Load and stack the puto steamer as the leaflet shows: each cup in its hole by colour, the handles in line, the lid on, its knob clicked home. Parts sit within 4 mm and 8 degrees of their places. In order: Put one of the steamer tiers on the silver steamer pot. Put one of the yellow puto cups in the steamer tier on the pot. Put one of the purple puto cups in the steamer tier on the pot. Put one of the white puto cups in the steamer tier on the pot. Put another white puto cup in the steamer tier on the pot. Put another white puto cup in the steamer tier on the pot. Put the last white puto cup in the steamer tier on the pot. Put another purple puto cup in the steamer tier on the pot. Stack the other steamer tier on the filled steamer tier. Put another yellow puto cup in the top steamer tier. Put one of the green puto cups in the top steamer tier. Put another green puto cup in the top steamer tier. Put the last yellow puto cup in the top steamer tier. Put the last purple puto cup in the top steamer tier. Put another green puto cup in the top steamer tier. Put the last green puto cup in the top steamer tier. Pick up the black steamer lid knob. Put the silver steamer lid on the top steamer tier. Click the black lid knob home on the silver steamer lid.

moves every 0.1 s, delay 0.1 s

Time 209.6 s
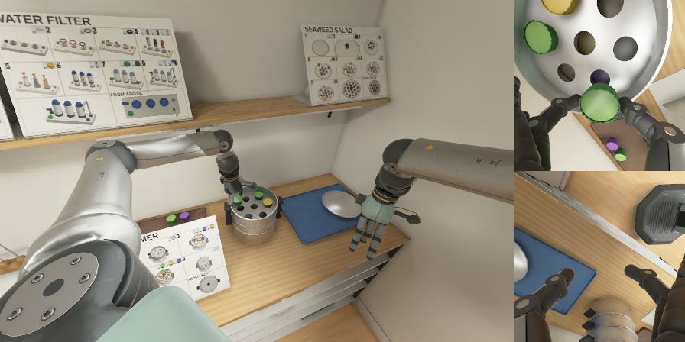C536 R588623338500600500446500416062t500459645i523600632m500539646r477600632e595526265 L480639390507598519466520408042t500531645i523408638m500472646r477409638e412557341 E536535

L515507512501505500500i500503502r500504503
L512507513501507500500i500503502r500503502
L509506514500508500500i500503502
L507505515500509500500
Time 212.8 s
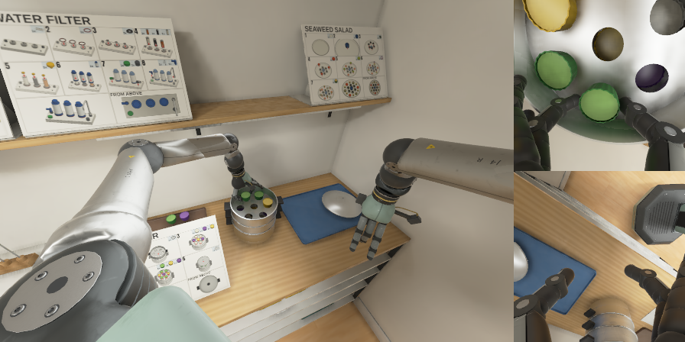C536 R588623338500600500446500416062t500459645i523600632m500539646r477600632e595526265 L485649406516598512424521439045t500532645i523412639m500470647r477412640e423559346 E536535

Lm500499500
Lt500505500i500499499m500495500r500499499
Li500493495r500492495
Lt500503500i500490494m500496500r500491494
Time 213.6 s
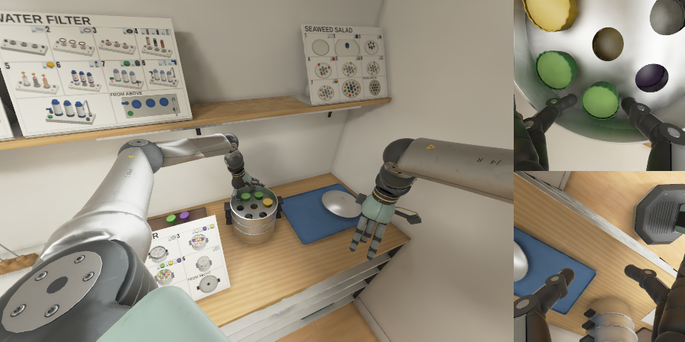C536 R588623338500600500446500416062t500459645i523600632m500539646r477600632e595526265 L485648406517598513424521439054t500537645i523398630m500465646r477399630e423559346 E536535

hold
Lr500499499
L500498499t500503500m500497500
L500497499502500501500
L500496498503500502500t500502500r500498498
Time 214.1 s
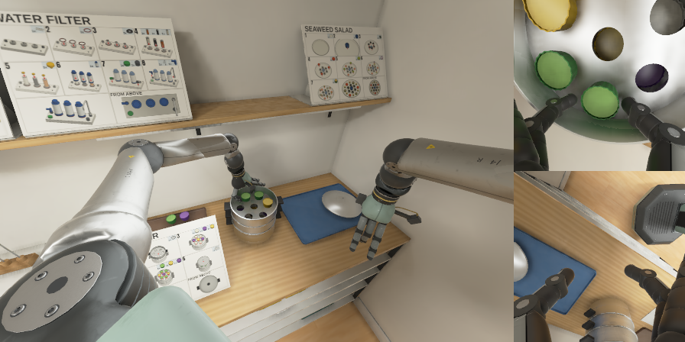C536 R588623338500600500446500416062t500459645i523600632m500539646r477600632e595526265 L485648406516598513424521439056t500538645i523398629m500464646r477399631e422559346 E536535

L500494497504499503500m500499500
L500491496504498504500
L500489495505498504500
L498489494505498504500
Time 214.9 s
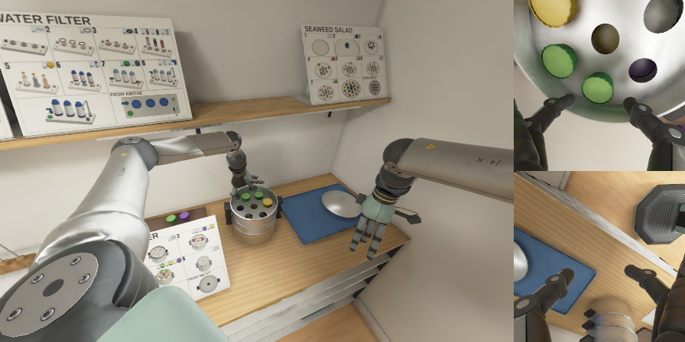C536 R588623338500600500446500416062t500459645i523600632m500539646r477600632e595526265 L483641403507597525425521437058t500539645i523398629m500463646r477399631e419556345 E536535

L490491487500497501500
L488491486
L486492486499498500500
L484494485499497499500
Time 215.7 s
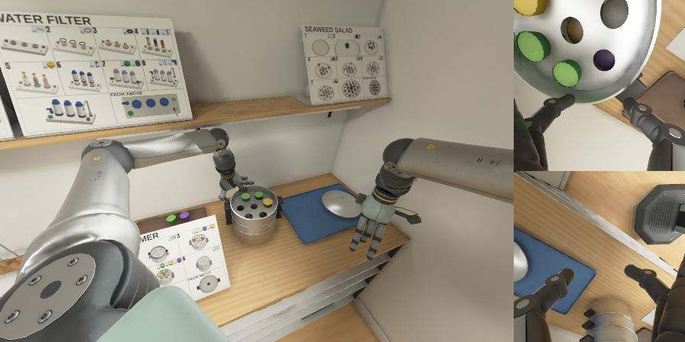C536 R588623338499600500446500416062t500459645i523600632m500539646r477600632e595526265 L470637393506597523431521430058t500539645i523398629m500463646r477399631e405556337 E536535

L474501484498497498500
L472502484498497498500
L472503485497498498500
L471504487497498498500
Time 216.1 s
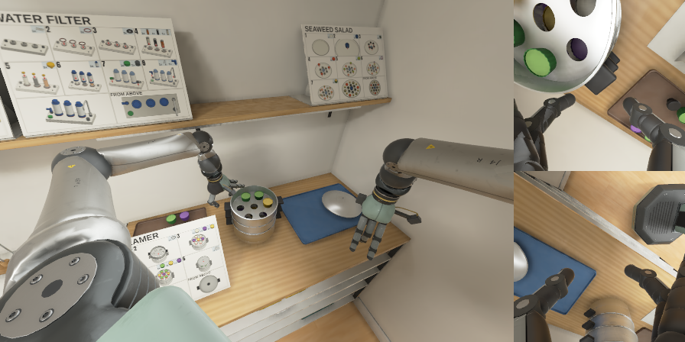C536 R589622338499600500446500416062t500459645i523600632m500539646r477600632e595526265 L459638387508598520434520427058t500539645i523398629m500463646r477399631e394557328 E536535

L469506487497498498500
L467507486497498497500
L467507486498497498500
L466508486499497499500
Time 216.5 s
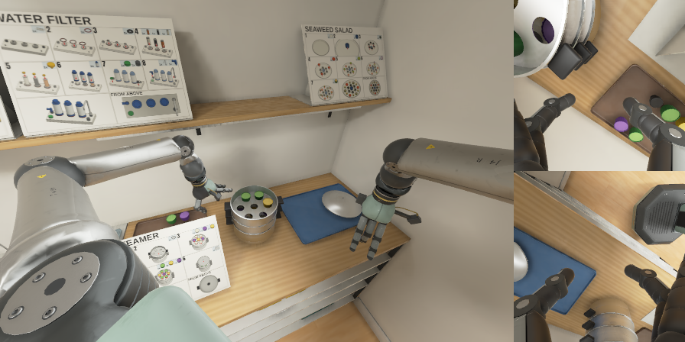C536 R589623338499600500446500416062t500459645i523600632m500539646r477600632e595526265 L445641381511598516438519424058t500539645i523398629m500463646r477399631e385558318 E536535

Re497502503 L465509487499498499500e484505476
L464510487499498499500
L463510487500497500500
L462512487500497501500
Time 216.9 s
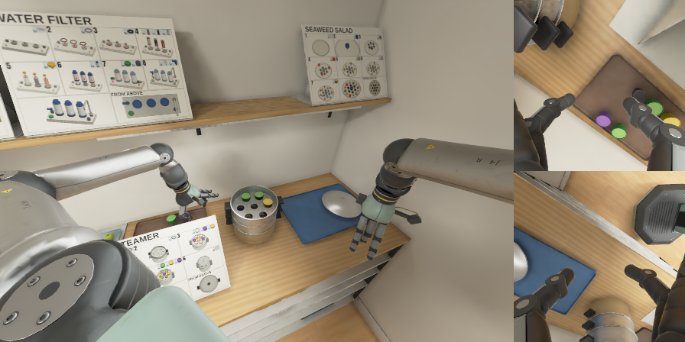C536 R589623338499600500446500416062t500459645i523600632m500539646r477600632e595526265 L430645376512598515441519422058t500539645i523398629m500463646r477399631e378559307 E536535

L464512489500497501500
L465512490
L466511490500498500500
L466511488500497500500e493502482
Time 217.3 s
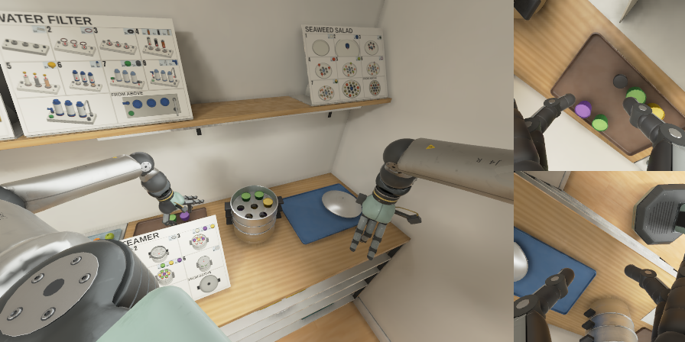C536 R589623338499600501446500416062t500459645i523600632m500539646r477600632e595526265 L414651372511598515443518420058t500539645i523398629m500463646r477399631e373559297 E536535

L466512487e494503484
L467512487500498500500e495501486
L469512488500498500500e496500488
L471513490500498500500
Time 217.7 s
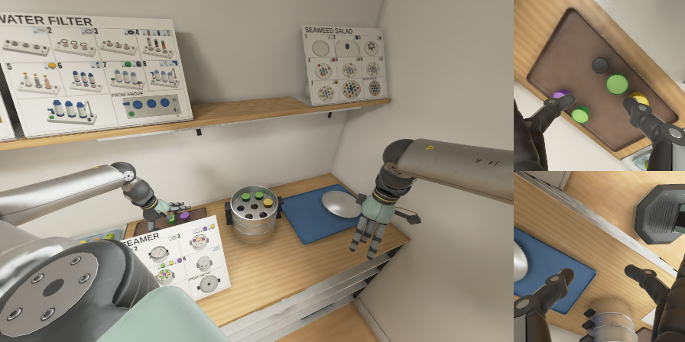C536 R589623338500600501446500416062t500459645i523600632m500539646r477600632e595526265 L399657367510598515446518418058t500539645i523398629m500463646r477399631e371560290 E536535

L474513492
L475513493500498501500
L478513492
L481513493
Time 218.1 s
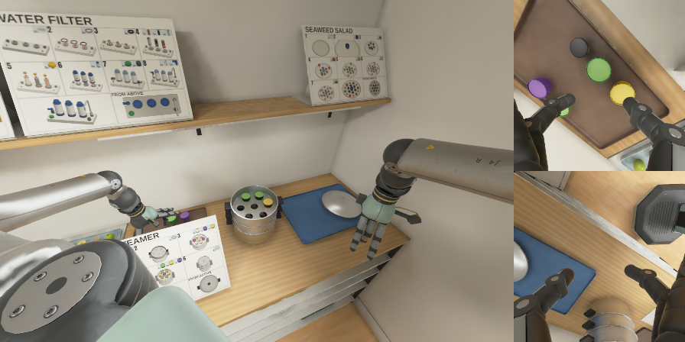C536 R589623338500600500446500416062t500459645i523600632m500539646r477600632e595526265 L388663364509598514448517416058t500539645i523398629m500463646r477399631e370559287 E536535

L483514493500499500500
L487513494
L490513495501499500500
L493514496
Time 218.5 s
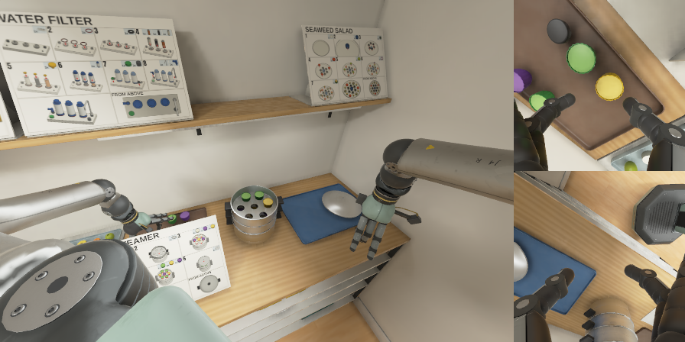C536 R589623338500600500446500416062t500459645i523600632m500539646r477600632e595526265 L381670362509598514449517416058t500539645i523398629m500463646r477399631e370560287 E536535

L496514497e502506505
L498514498500499500500e502507507
L500514499
L500515498
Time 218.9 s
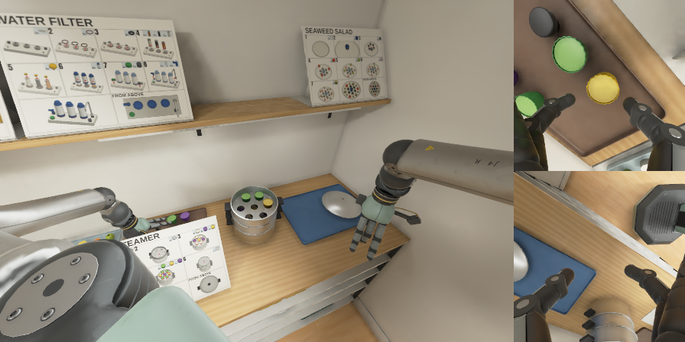C536 R589622338500600500446500416062t500459645i523600632m500539646r477600632e595526265 L379676362509598515450517415058t500539645i523398629m500463646r477399631e371562289 E536535

L501514498
L501512498
L500508498
L500505498
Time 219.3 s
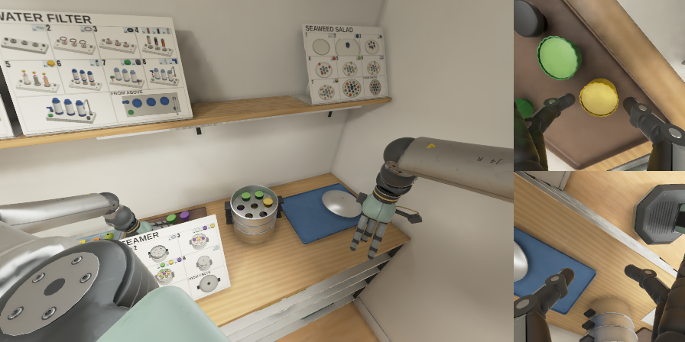C536 R589622338500600500446500416062t500459645i523600632m500539646r477600632e595526265 L379682361509598515450517415058t500539645i523398629m500463646r477399631e372563292 E536535

hold
hold
hold
L502499498
L504499498
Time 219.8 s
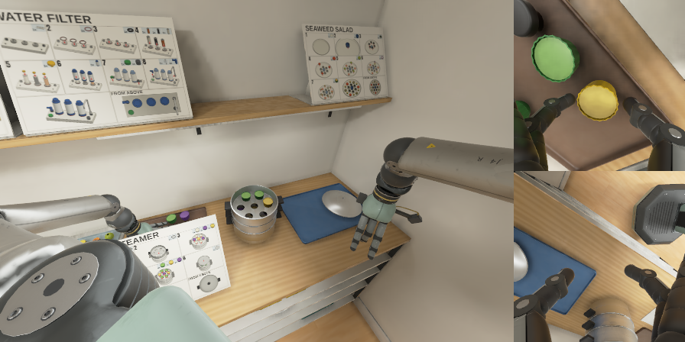C536 R589622338500600500446500416062t500459645i523600632m500539646r477600632e595526265 L379683361509598515450518415058t500539645i523398629m500463646r477399631e372563293 E536535

hold
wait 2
Lt500497500m500503500r500498498
Lt500495500m500505500
hold
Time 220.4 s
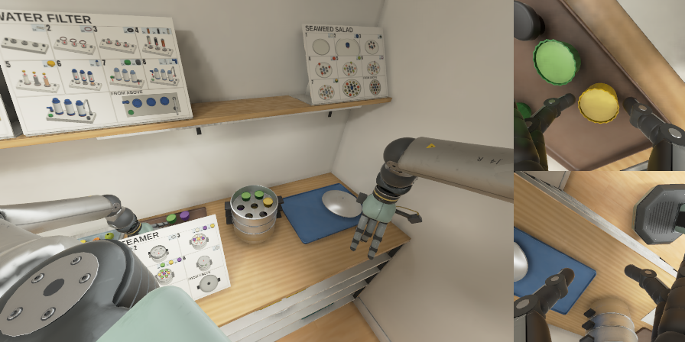C536 R589622338500600500446500416062t500459645i523600632m500539646r477600632e595526265 L380683361509598515450518415056t500538645i523398629m500464646r477399631e372563292 E536535

Lt500495500m500505500
Lt500499500m500501500
Lt500496499i500501501m500506499r500499499
Lt500499500i500500499m500501500r500498498
Lt500499500m500502500
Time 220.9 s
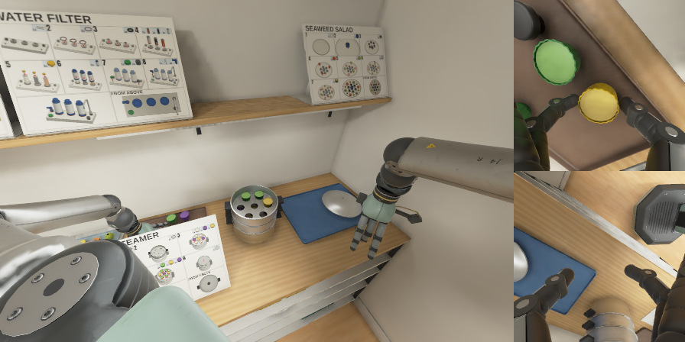C536 R589622338500600500446500416062t500459645i523600632m500539646r477600632e595526265 L380683361509598515450518415045t500533645i523398630m500470646r477400632e372563292 E536535

Lt500496499i500501501m500506499r500499499
Lt500495499i500502502r500502501
Li500503502m500506499r500503503
Li500504503r500503502
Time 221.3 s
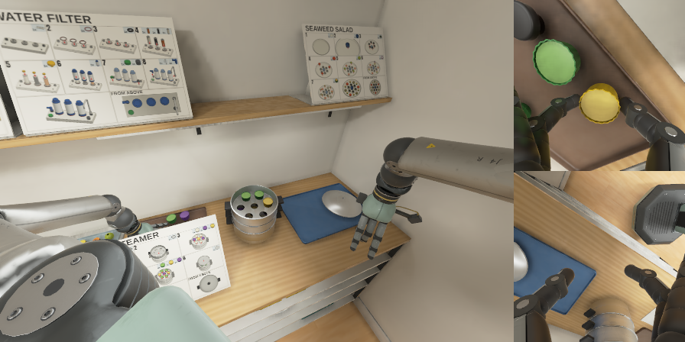C536 R589622338500600500446500416062t500459645i523600632m500539646r477600632e595526265 L380683361509598515450518415043t500532644i523403634m500471646r477404635e372563292 E536535

Lr500501501
Li500505504r500502501
Lt500495499i500505504r500503502
L501497499
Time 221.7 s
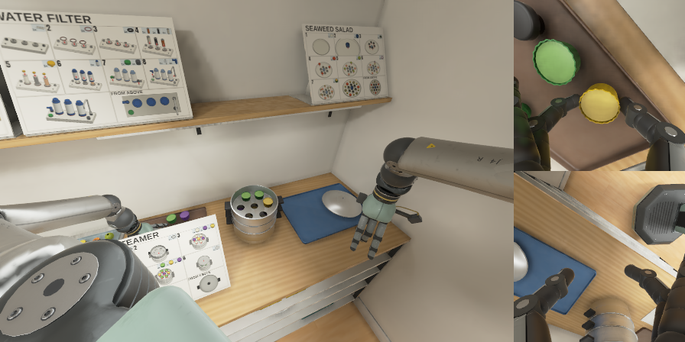C536 R589622338500600500446500416062t500459645i523600632m500539646r477600632e595526265 L380683361509598515450518415043t500532644i523407637m500471646r477407637e372563293 E536535

L501495499i500499499r500504502
L500492498
L500489499t500496500m500506499r500504502
L500486499
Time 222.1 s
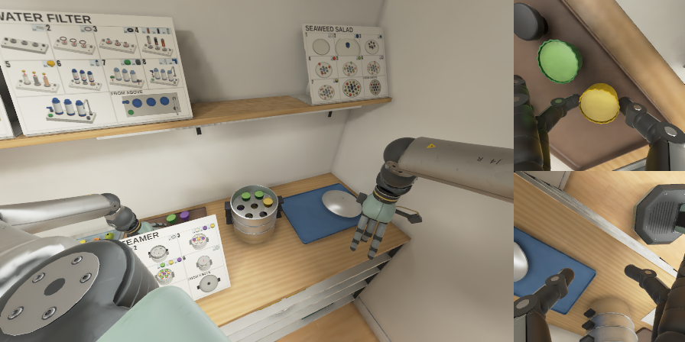C536 R589622338500600500446500416062t500459645i523600632m500539646r477600632e595526265 L380680361509598515450518415043t500531644i523409639m500471646r477411639e372562291 E536535

L500484499
L501483499
L502483499e499499494
L504483499e499499495
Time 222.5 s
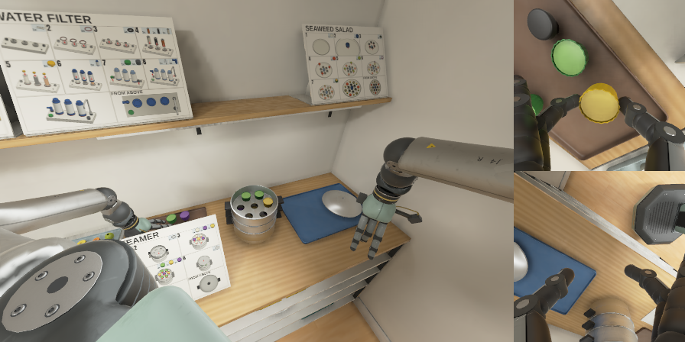C536 R589623338500600500446500416062t500459645i523600632m500539646r477600632e595526265 L381674361509598515450518415043t500531645i523409639m500471646r477412640e371562288 E536535

L506483500500499500500e499498498
L509483501500498500500e499499499
L512483503500498500500e500499501
L516483503500497500500
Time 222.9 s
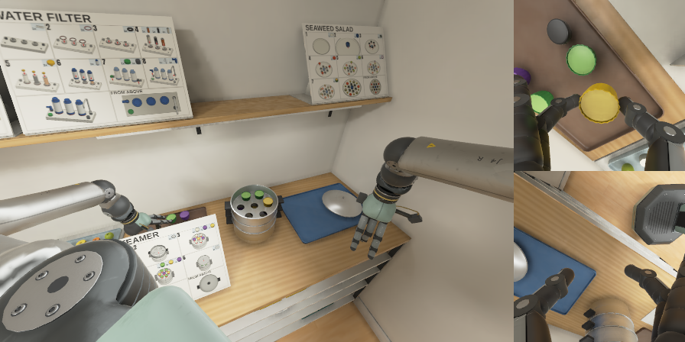C536 R589621338499600500446500416062t500459645i523600632m500539646r477600632e595525265 L384666363509598515452518414043t500531645i523410639m500471646r477412640e370559286 E536535

L519483504500497500500
L522482505500497500500
L525481506500496500500
L526482507500495500500
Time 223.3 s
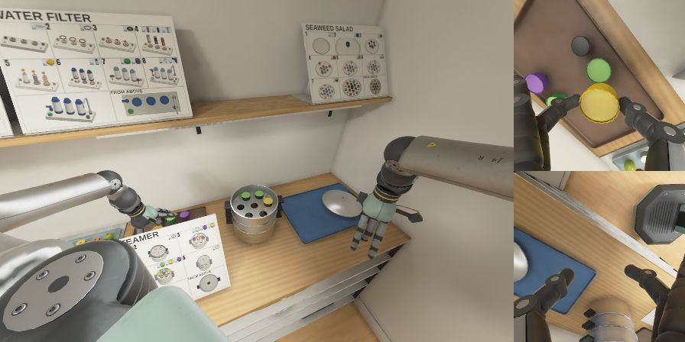C536 R589621338500600500446500416062t500459645i523600632m500539646r477600632e595525265 L395658366508598516458518411043t500531645i523410639m500471646r477412640e370558288 E536535

L528482507501496500500
L529483507501496500500
L529483507500495500500
L530483507500495500500
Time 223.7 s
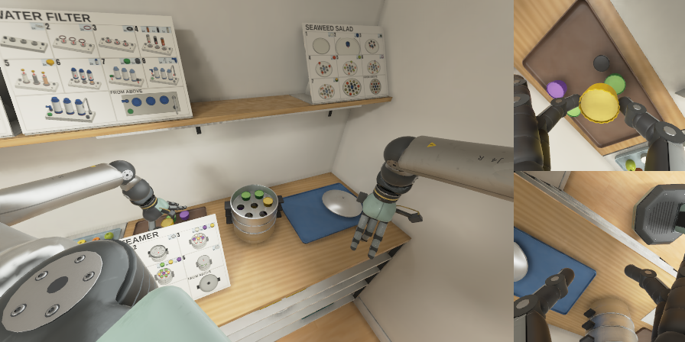C536 R589621338500600500446500416062t500459645i523600632m500539646r477600632e595525265 L406652369507598517463518409043t500531645i523410639m500471646r477412640e372558293 E536535

L532483507500495499500
L533483508501495499500
L533483508501495500500
L532484508500494500500
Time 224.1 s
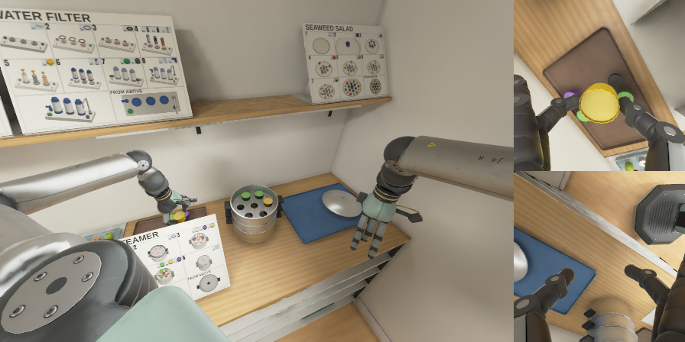C536 R589621338500600500446500416062t500459645i523600632m500539646r477600632e595525265 L419645373506598519471519406043t500531645i523410639m500471646r477412640e375558301 E536535

L533485508500494500500
L533487508500494500500
L534488508501494500500
L533488508501495500500
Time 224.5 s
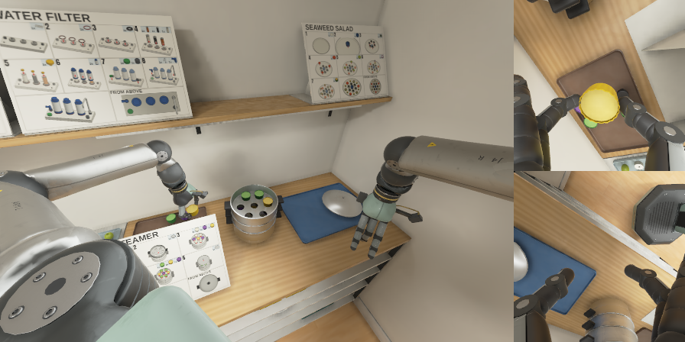C536 R589621338500600500446500416062t500459645i523600632m500539646r477600632e595525265 L436639378504598520480520404043t500531645i523410639m500471646r477412640e381558312 E536535

L533487508500495500500
L532488507500494500500e522494528
L532490507501494500500e522493527
L531491508501494500500e523494526
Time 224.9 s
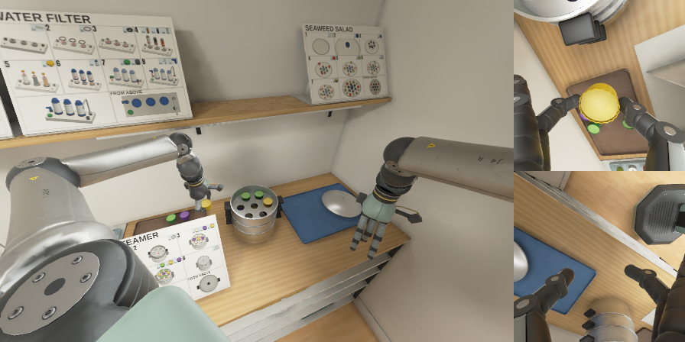C536 R589622338500600501446500416062t500459645i523600632m500539646r477600632e595526265 L448636381503598520488520403043t500531645i523410639m500471646r477412640e389557323 E536535

Re497502503 L530491508500495500500e524495525
L529492508501495500500
L527493508501494500500
L525496506500495500500
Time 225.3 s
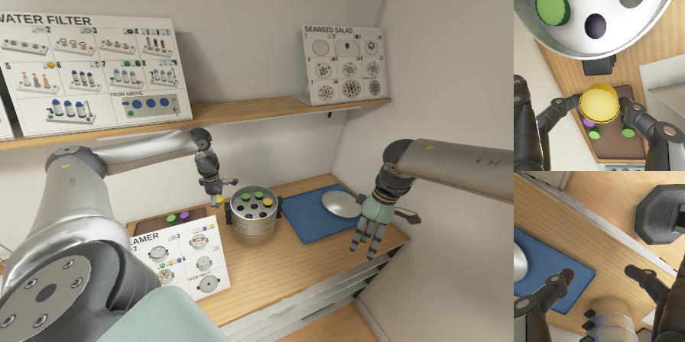C536 R589623338500600500446500416062t500459645i523600632m500539646r477600632e595526265 L462633386501598521497521402043t500531645i523410639m500471646r477412640e399555333 E536535

L524498505500495500500
Re497503503 L523500505501495500500e524493516
L522502505501495500500e524490515
L519503504500496500500e523491513
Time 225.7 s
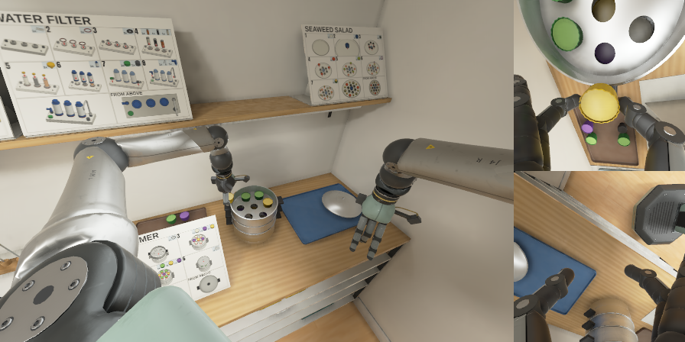C536 R588623338500600500446500416062t500459645i523600632m500539646r477600632e595526265 L470634388499598521504521402043t500531645i523410639m500471646r477412640e409553339 E536535

L516506503500496500500e520494511
L514508503501496500500e517498509
L511510502501496499500
L508511501500497499500
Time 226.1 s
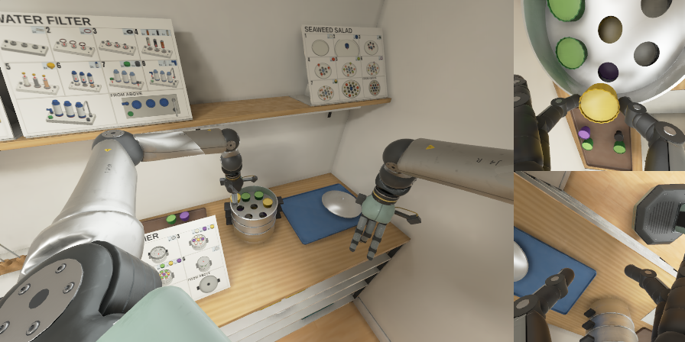C536 R588623338500600500446500416062t500459645i523600632m500539646r477600632e594526265 L477639390498598521510521403043t500531645i523410639m500471646r477412640e415551343 E536535

L507512500500497500500
L505513499500497500500
L503512499500498500500
L501510499
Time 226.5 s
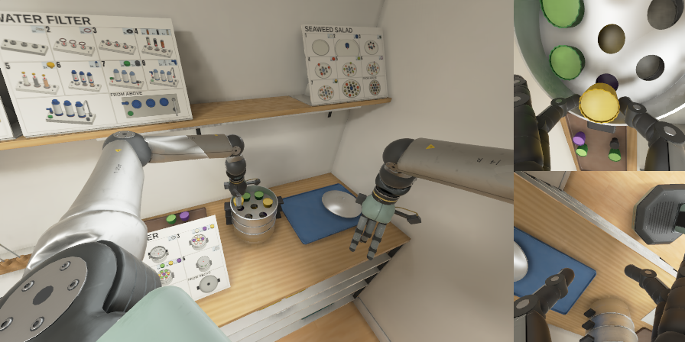C536 R588623338500600500446500416062t500459645i523600632m500539646r477600632e594526265 L478644391497598520514521403043t500531645i523410639m500471646r477412640e418553345 E536535

L500507499501499500500
L500503498
L500500498
hold
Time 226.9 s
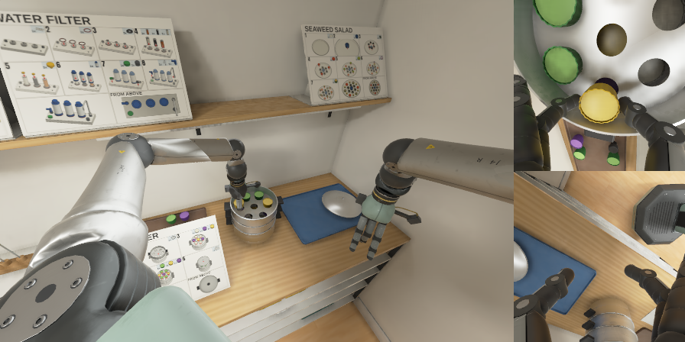C536 R588623338500600500446500416062t500459645i523600632m500539646r477600632e595526265 L478646391497598521514521403043t500531645i523410639m500471646r477412640e419554345 E536535

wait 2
L503499498
L505500497
L504501497
L502502497
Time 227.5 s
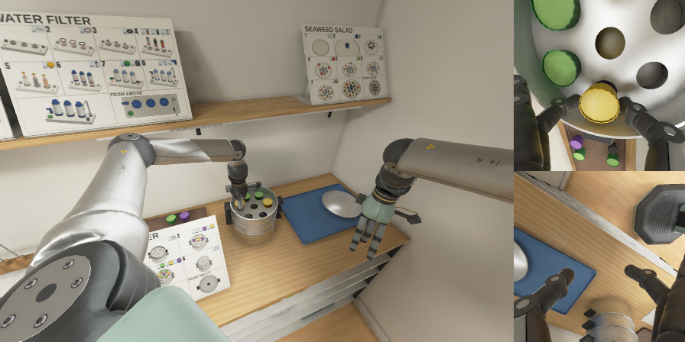C536 R588623338500600500446500416062t500459645i523600632m500539646r477600632e595526265 L480647391497598521514521403043t500531645i523410639m500471646r477412640e420554345 E536535

L501502498
L501502498
L500502498
L500501498
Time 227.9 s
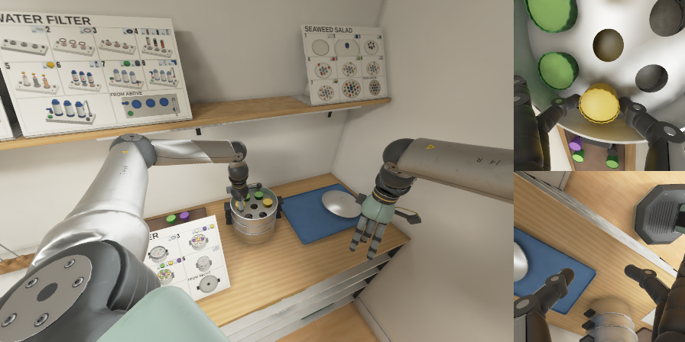C536 R588623338500600500446500416062t500459645i523600632m500539646r477600632e595526265 L480648391497598521514521403043t500531645i523410639m500471646r477412640e420555345 E536535

hold
L501499498
hold
hold
Li500498498m500504499r500501501
